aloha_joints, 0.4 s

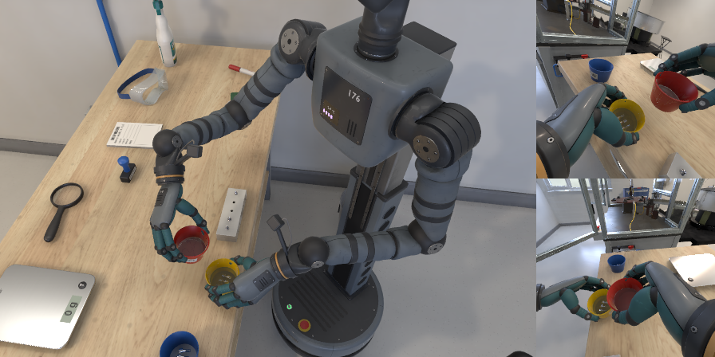R joints 24 25 -17 99 65 -70 13, 464 -53 979, -19 59 -78, 93 37 5, 64, tips 15 8 124, 21 87 125, 4 87 125, -13 84 122, -27 83 109. L joints -7 12 -22 111 10 -38 64, 436 10 902, 27 -75 -60, -94 -34 0, 65, tips 15 -7 124, 21 -88 125, 4 -87 125, -13 -83 122, -27 -84 109. Torso joints 810. Camera 604 402 1718, -39 -52 -76, -80 60 0
[-0.119, 0.218, -0.392, 1.935, 0.181, -0.664, 1.115, 0.68, 0.015, -0.007, 0.124, 0.021, -0.088, 0.125, 0.004, -0.087, 0.125, -0.013, -0.083, 0.122, -0.027, -0.084, 0.109, 0.413, 0.437, -0.295, 1.732, 1.126, -1.224, 0.223, 0.67, 0.015, 0.008, 0.124, 0.021, 0.087, 0.125, 0.004, 0.087, 0.125, -0.013, 0.084, 0.122, -0.027, 0.083, 0.109, 0.810]

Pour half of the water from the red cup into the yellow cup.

[-0.118, 0.218, -0.391, 1.935, 0.182, -0.665, 1.115, 0.52, 0.015, -0.025, 0.123, 0.021, -0.077, 0.125, 0.004, -0.082, 0.124, -0.012, -0.080, 0.122, -0.027, -0.084, 0.109, 0.055, 0.586, 0.004, 2.000, 1.150, -1.141, 0.345, 0.52, 0.015, 0.026, 0.123, 0.021, 0.076, 0.125, 0.004, 0.082, 0.124, -0.012, 0.081, 0.122, -0.027, 0.083, 0.109, 0.810]
